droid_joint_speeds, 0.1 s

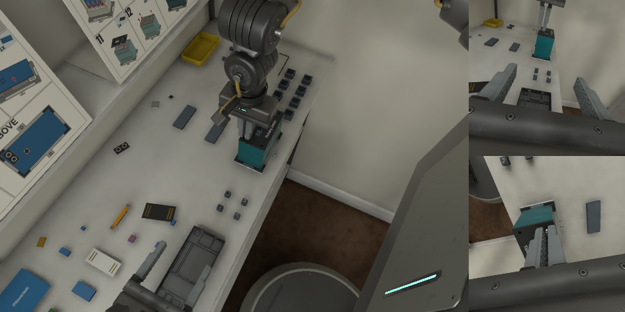R joints 96 24 -113 116 -69 -4 -96, 444 -170 977, -1 0 -100, 99 13 -1, 6. L joints 52 59 -104 114 8 25 -135, 381 135 983, 12 -98 -14, -99 -12 0, 84. Torso joints 836. Base. Camera 239 205 1585, 27 -43 -86, -83 -56 2

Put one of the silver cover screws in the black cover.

[-0.03, -0.02, -0.01, -0.04, 0.01, -0.01, -0.02, 1.00, 0.00, 0.00, 0.00, 0.00, 0.00, 0.00, 0.00, 0.24, 0.000, 0.000, 0.000, 0.00]
